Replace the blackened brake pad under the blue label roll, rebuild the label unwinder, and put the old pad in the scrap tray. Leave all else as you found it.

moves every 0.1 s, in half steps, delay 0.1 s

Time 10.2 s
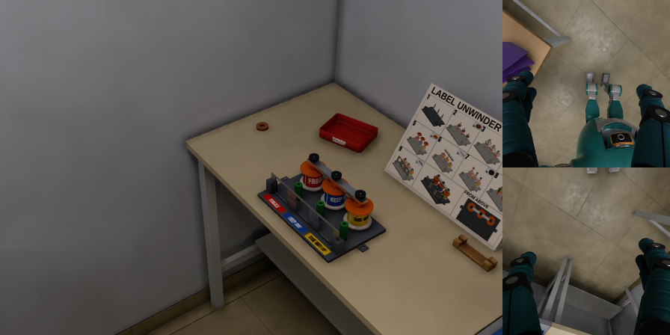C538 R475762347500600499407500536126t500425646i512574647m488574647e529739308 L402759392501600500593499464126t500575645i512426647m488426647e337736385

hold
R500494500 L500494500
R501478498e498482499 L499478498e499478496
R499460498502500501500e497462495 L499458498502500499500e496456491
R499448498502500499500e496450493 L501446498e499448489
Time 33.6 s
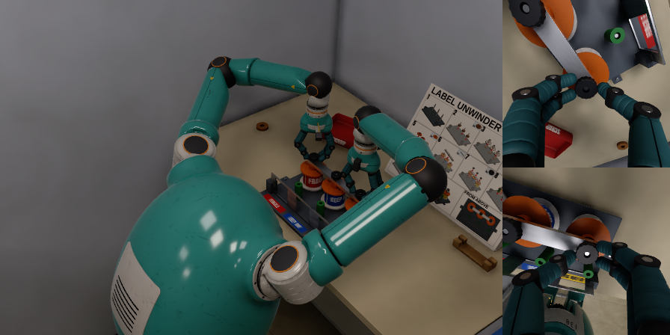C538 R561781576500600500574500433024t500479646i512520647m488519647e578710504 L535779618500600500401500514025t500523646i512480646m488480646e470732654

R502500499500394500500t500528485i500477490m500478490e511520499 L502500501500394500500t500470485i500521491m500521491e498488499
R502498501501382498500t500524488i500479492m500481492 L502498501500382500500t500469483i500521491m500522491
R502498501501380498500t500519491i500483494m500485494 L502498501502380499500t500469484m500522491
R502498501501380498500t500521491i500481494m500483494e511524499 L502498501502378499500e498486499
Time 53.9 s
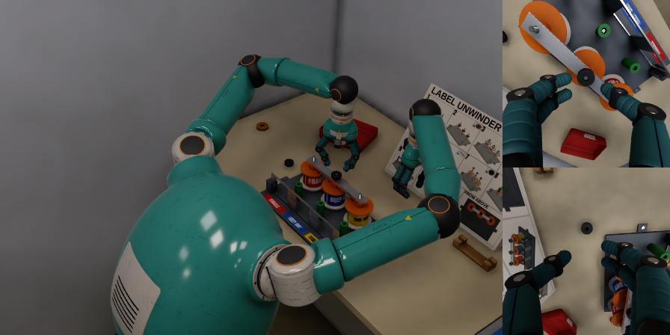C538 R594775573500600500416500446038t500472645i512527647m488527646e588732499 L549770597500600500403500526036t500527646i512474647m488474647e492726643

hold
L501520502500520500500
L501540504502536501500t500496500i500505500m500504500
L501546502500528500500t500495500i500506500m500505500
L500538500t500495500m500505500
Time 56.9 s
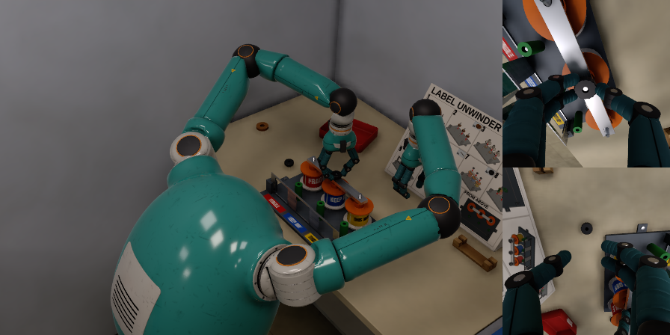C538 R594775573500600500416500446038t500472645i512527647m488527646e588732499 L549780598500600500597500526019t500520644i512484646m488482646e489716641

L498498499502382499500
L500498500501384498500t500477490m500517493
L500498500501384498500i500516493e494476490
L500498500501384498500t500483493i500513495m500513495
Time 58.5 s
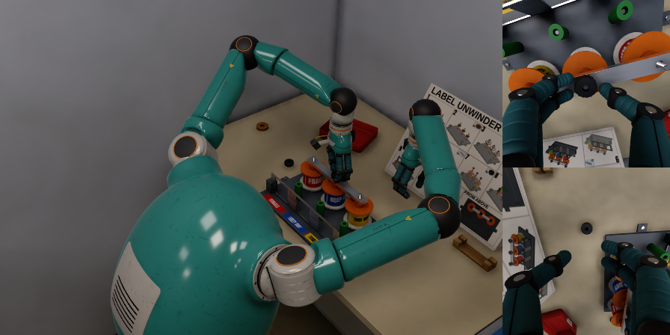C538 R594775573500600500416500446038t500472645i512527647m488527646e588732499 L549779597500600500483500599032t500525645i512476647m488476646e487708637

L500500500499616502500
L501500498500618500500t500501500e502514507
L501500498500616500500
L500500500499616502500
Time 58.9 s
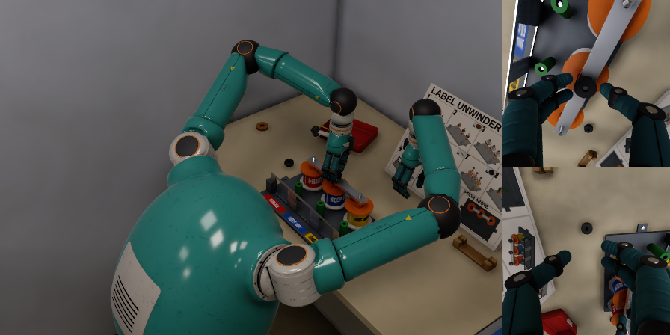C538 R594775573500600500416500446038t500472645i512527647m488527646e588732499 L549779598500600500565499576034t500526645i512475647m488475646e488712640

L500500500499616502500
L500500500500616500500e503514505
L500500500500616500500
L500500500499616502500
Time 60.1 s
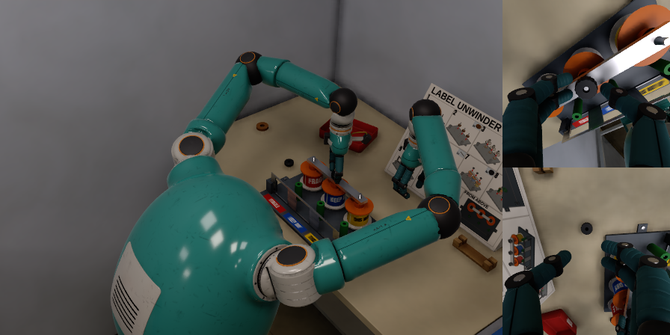C538 R594775573500600500416500446038t500472645i512527647m488527646e588732499 L549779598500600500484500401034t500527645i512475647m488475646e490723643

L500500500499616502500e504510501
L500500500499616502500
L500500500499616502500t500496500i500506499m500505500
L500500500500616500500
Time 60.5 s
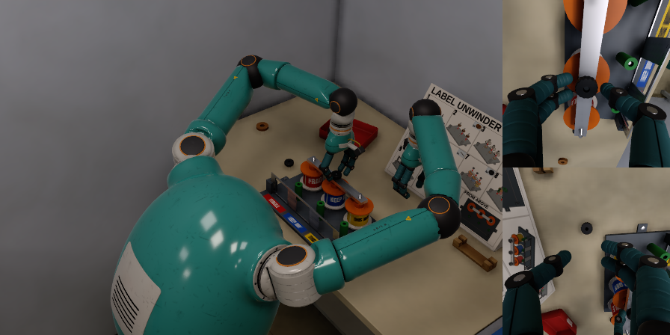C538 R594775573500600500416500446038t500472645i512527647m488527646e588732499 L549780598500600500414500449034t500527645i512475647m488475646e491726644

L501500498500616500500i500505500e504510501
L501500498499616502500t500496500i500504500m500505500
L500500500499564502500t500497499i500502499m500502499
L501500502500470500500t500484494i500511496m500512496
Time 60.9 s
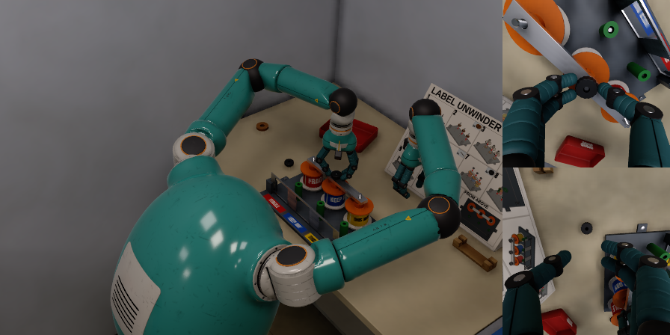C538 R594775573500600500416500446038t500472645i512527647m488527646e588732499 L549780597500600500404500528025t500523645i512481646m488481646e492730644

L502500501501404498500t500471486i500521491m500521491
L502500501501384498500t500468483i500523489m500524489e497480497
L502498501501380498500
L502498501501380498500t500469483i500522490
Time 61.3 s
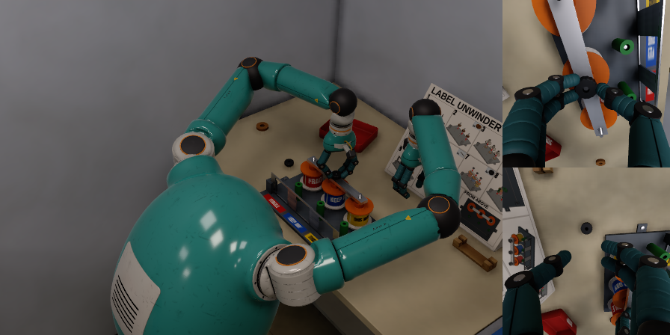C538 R594774573500600500416500446038t500472645i512527647m488527646e588732499 L549780598500600500407500463019t500520644i512484645m488483645e492728644

L502498501501380498500e495482496
L502498501500380500500t500470484
L502498501500380500500
L500498500501382498500e495482496
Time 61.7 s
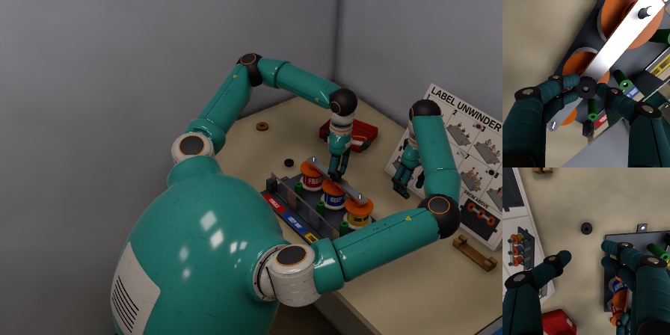C538 R594775573500600500416500446038t500472645i512527647m488527646e588732499 L549780597500600500471500404019t500520644i512484645m488483645e491725644

L499498502501380498500
L500498500501380498500
L500498500500380500500e495480495
L500498500500380500500
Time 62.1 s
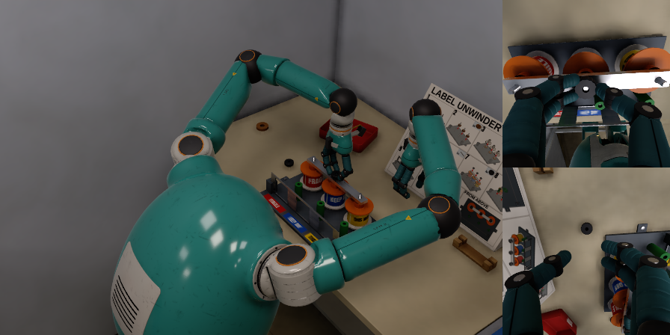C538 R594775573500600500416500446038t500472645i512527647m488527646e588732499 L549780597500600500556500417019t500520644i512484645m488483645e490722643

L500498500501382498500
L500498500502382499500e496478493
L500498500500382500500
L500498500500380500500
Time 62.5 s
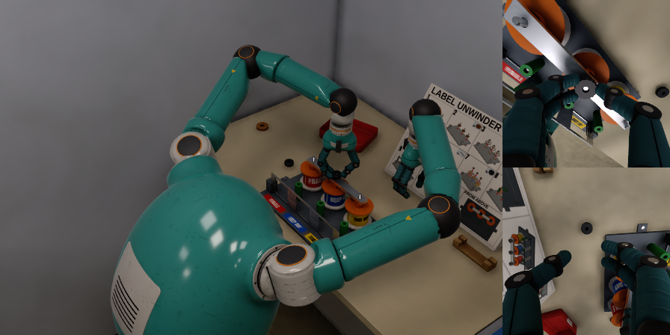C538 R594775573500600500416500446038t500472645i512527647m488527646e588732499 L549780598500600501600500490019t500520644i512484645m488483645e489717642

L500498500501380498500
L500498500502382499500e496478491
L500498500501382498500
L500498500501382498500
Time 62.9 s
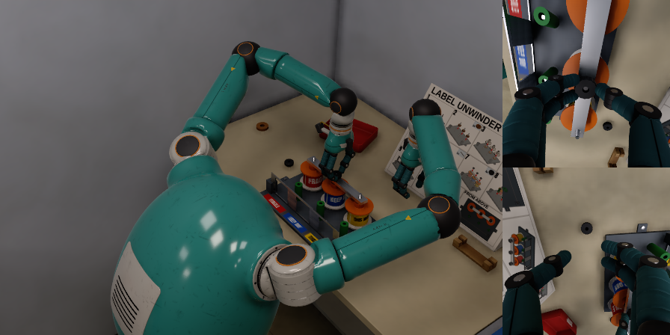C538 R594775573500600500416500446038t500472645i512527647m488527646e588732499 L549780598500600500570500572019t500520644i512484645m488483645e489714640

L500498500500380500500e495474488
L500498500500380500500
L500498500502380499500t500484494i500512496m500512496
L500498500502382499500t500499500i500501500m500500501
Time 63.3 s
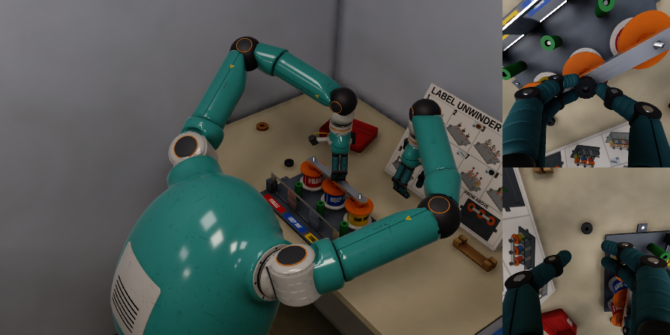C538 R594775573500600500416500446038t500472645i512527647m488527646e588732499 L549779597500600500488500599019t500520644i512484645m488483645e488709638

L502498501500408500500t500501500i500499500m500499500
L501500502500454500500t500502500i500498500m500498500
Lt500502499i500497499m500497499
hold
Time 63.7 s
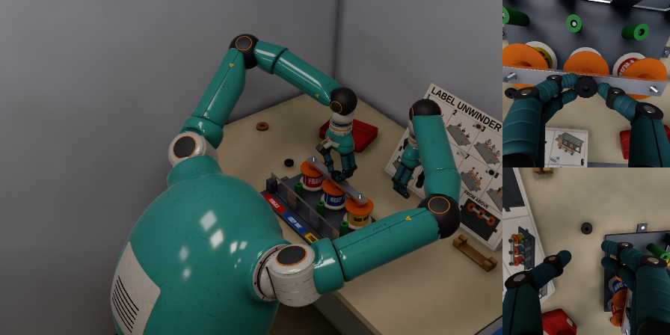C538 R594775573500600500416500446038t500472645i512527647m488527646e588732499 L549779597500600500439500580025t500523645i512481646m488480646e487706636

L500500500
L500500500500526500500t500499500i500499500
L500500500500574500500t500499500e501508504
L498500499499608502500
L501500498499618502500
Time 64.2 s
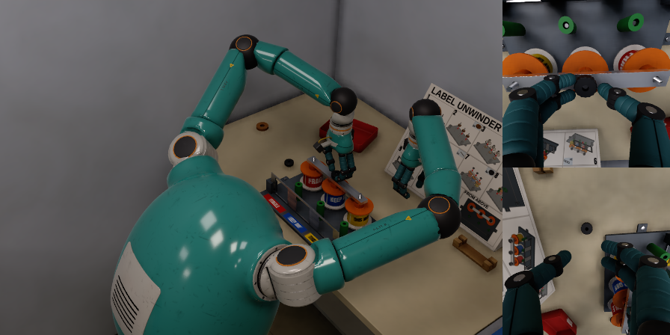C538 R594775573500600500416500446038t500472645i512527647m488527646e588732499 L549779598500600500461500592027t500523644i512479645m488479645e487707637

L500500500499618502500
L500500500499618502500i500498500m500498500e501518511
L500500500499618502500t500501501i500498501
L501500498500618500500i500498501m500498501
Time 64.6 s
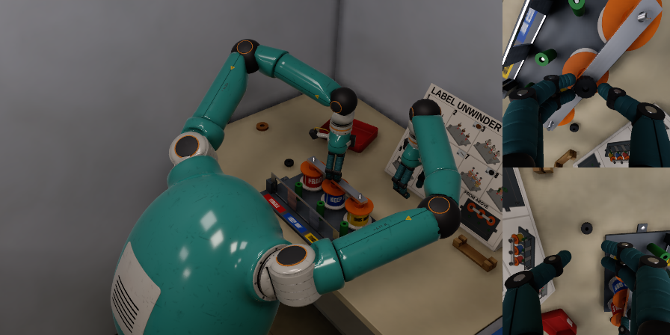C538 R594775573500600500416500446038t500472645i512527647m488527646e588732499 L549779598500600500546500589027t500523644i512479645m488478645e488712639

L500502500498620501500t500502501i500498501m500498501e502516507
L500500500499620502500t500502501i500498501m500498501
L500500500500620500500
L501500498500618500500t500502500
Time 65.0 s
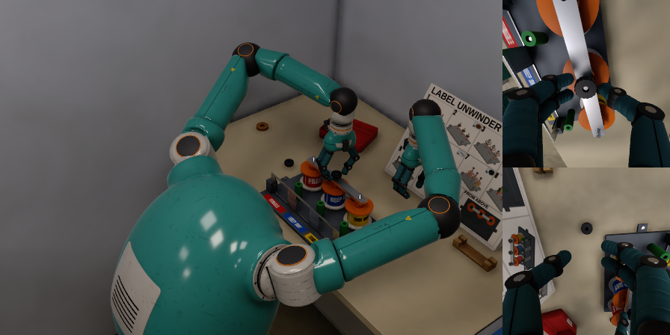C538 R594775573500600500416500446038t500472645i512527647m488527646e588732499 L549779598500600500598500520032t500525645i512476646m488476646e489715641

L500500500499618502500t500501500i500499500
L500500500499618502500m500499500e503514505
L500500500499620502500
L500500500498620501500
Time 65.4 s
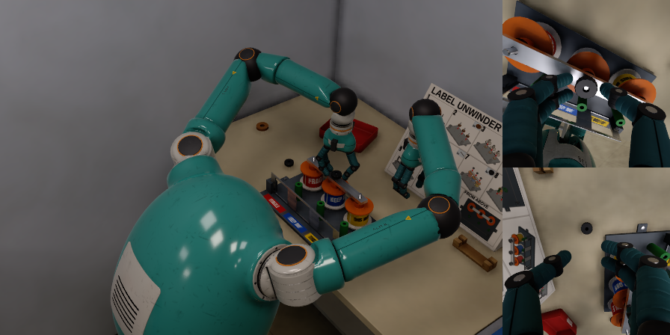C538 R594775573500600500416500446038t500472645i512527647m488527646e588732499 L549779598500600501577501437034t500526645i512475647m488475646e490720642

L500502500498618501500e501512504
L500500500500618500500
L501498498500618500500
L501500498499618502500
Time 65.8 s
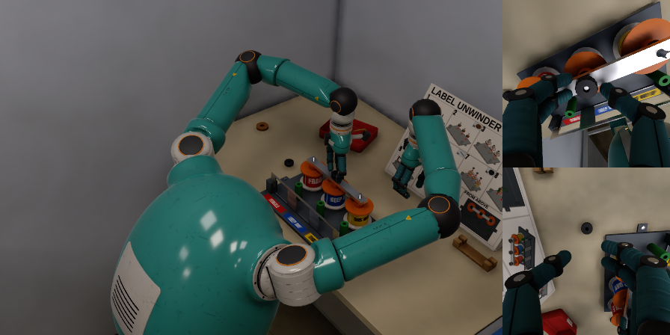C538 R594775573500600500416500446038t500472645i512527647m488527646e588732499 L549779598500600500500500400034t500526645i512475647m488474646e490723643

L500502500499620502500
L499500502500620500500e504512501
L500500500498618499500t500496500i500505500m500505500
L500500500498618501500
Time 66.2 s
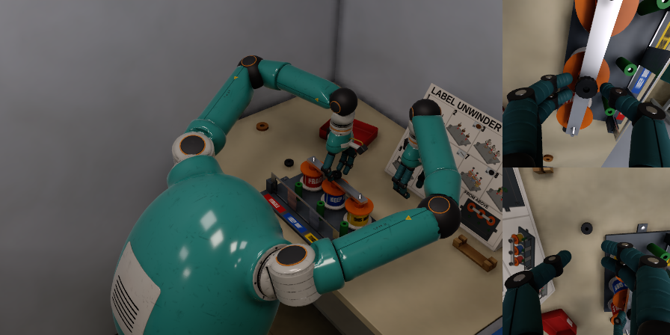C538 R594775573500600500416500446038t500472645i512527647m488527646e588732499 L549779598500600501422500437034t500526645i512475647m488474646e491727644

L500502500499620502500t500496500i500505500e504510501
L502500501500620500500t500496500i500505500m500505500
L500500500500566500500t500496499i500503499m500503499
L500500500500472500500t500483494i500512496m500512496
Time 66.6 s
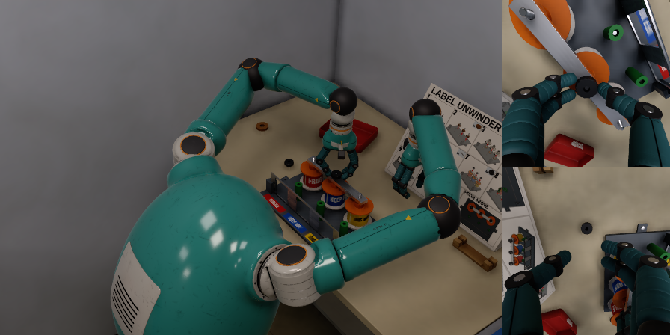C538 R594775573500600500416500446038t500472645i512527647m488527646e588732499 L549779598500600500402500521026t500523646i512480647m488480646e492729645

L502498501500404500500t500472486i500520491m500520491
L502498501501382498500t500472486i500521491m500520492e499484498
L502498501502380499500t500472486i500521491m500520492
L502498501501380498500e495478495
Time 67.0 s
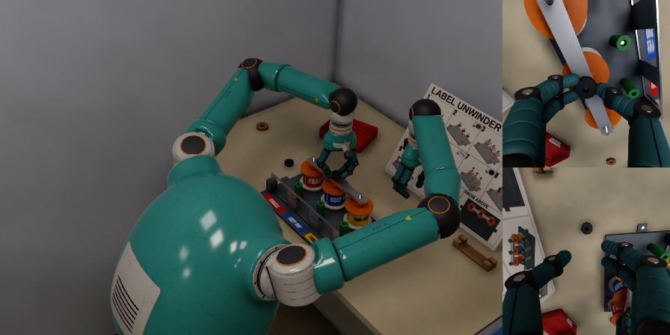C538 R594775573500600500416500446038t500472645i512527647m488527646e588732499 L549779597500600500404500473019t500520644i512483646m488483645e492728644

L502498501501380498500i500521491m500520492
L502498501501380498500
L501498502500380500500
L499498502500382500500e493478496
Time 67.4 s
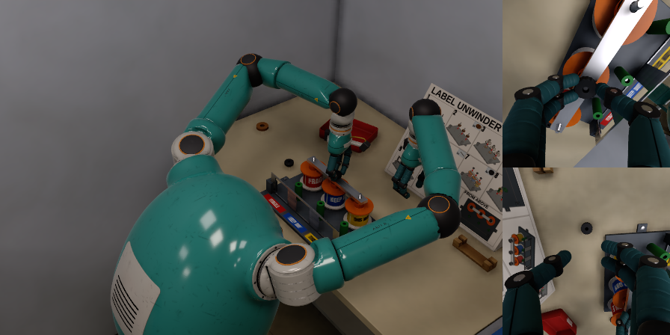C538 R594775573500600500416500446038t500472645i512527647m488527646e588731499 L549779597500600501461501408019t500520644i512483646m488483645e491725644

L499498502501380498500
L499498502501380498500
L500498500500382500500
L500498500502380501500e498480493
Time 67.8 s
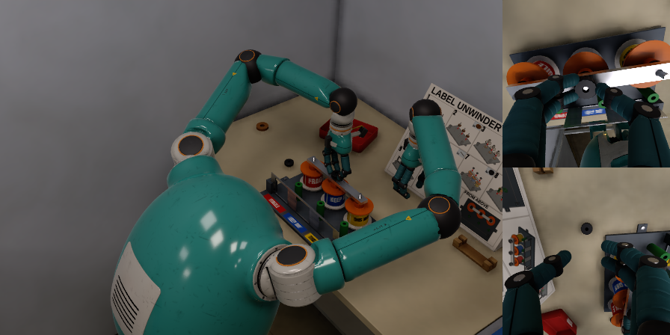C538 R594775573500600500416500446038t500472645i512527647m488527646e588732499 L549779597500600500547500411019t500520644i512483646m488483645e490721643

L500498500502380499500
L498498499501380498500t500474487i500520492m500519492
L498498499501380498500e493482496
L500498500500382500500
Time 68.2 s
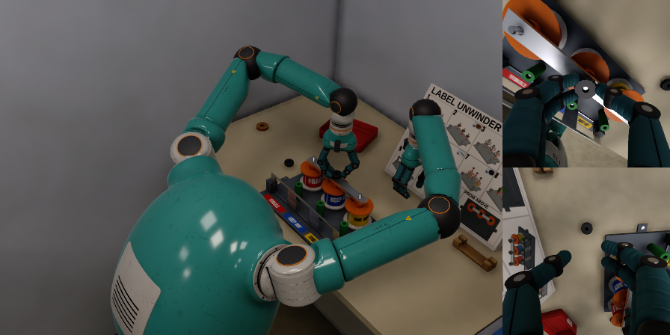C538 R594775573500600500416500446038t500472645i512527647m488527646e588732499 L549779598500600500598500481019t500520644i512483646m488483645e489718642

L500498500500382500500e496476491
L500498500501382498500
L500498500502380499500
L500498500500380500500
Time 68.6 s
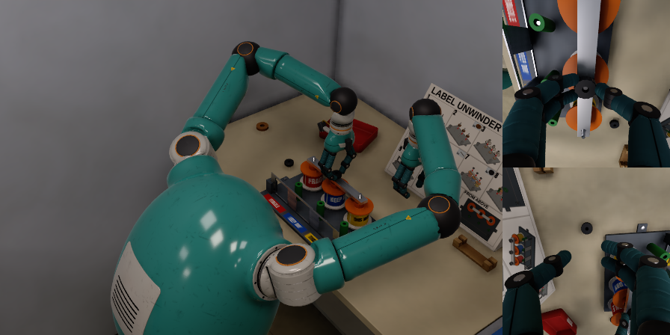C538 R594774573500600500416500446038t500472645i512527647m488527646e588732499 L549779598500600500577500564019t500519644i512483646m488483645e488713640

L500498500501380498500e494478490
L500498500501382498500
L500498500502380499500t500487495i500511496m500510497
L502498501500380500500t500501500i500501500m500501500e498474485
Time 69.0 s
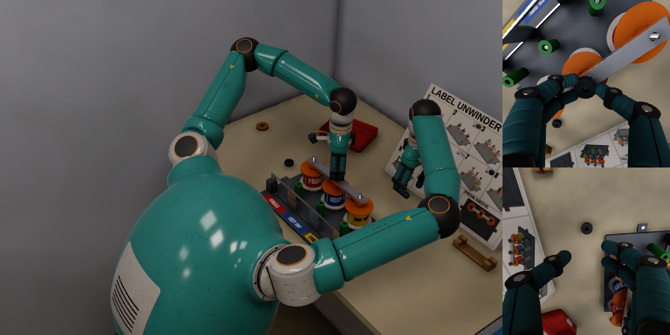C538 R594775573500600500416500446038t500472645i512527647m488527646e588732499 L549779598500600500499500600019t500519644i512483646m488483645e488709638

L502498501500408500500t500501500i500499500m500499500
L500498500500454500500t500502500i500497500m500497500
L499500502t500502500i500496500m500496500
Lt500502500
